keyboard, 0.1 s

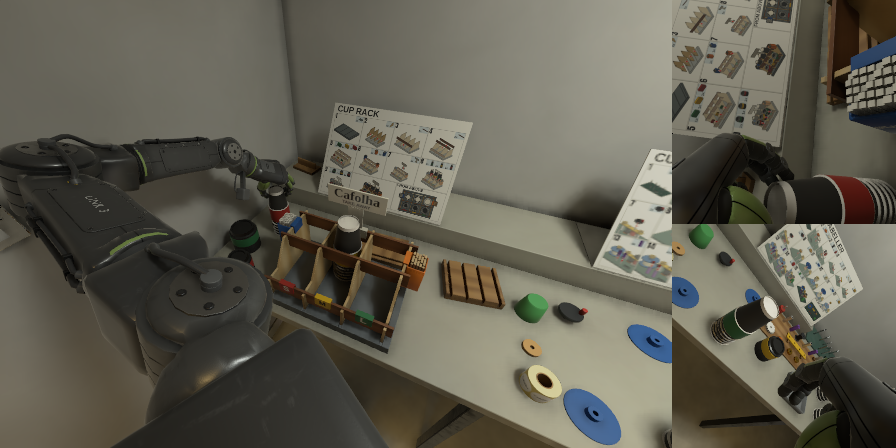R 527 302 -207, 30 94 -17, 50 0 87, 71, tips 15 4 125, 24 90 126, 6 90 126, -9 40 66, -22 39 60. L -182 457 647, -14 91 40, -94 0 -35, 43, tips 15 -18 124, 24 -76 125, 6 -74 125, -10 -40 61, -21 -40 56. Base. Head 55 42. Camera 614, 0 67 74, 100 0 0

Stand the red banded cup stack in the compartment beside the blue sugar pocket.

L> x15 ring 0 -1 -1 little 0 -1 -1
